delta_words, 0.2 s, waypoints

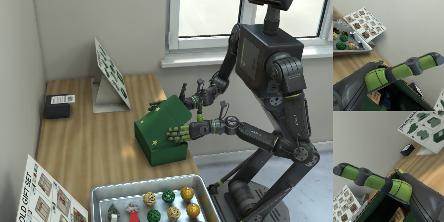R 28 844 1419, -42 9 -91, -91 4 42, 96, tips 122 2 32, 26 145 96, 7 145 110, -13 140 103, -26 61 112. L 70 844 1348, -81 13 57, 58 4 81, 96, tips 122 -1 32, 21 -136 106, 5 -142 112, -13 -142 100, -33 -121 88. Base. Camera 1791, 1 51 86, 100 -2 0

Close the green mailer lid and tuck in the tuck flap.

R right 3 up 1 near 5 ccw 1t499499499i498497503m500496504r489487510l502503500 L left 1 down 2 away 4 cw 1 close 1t500501500i499503503m499502502r495503504l500499499 B500500500
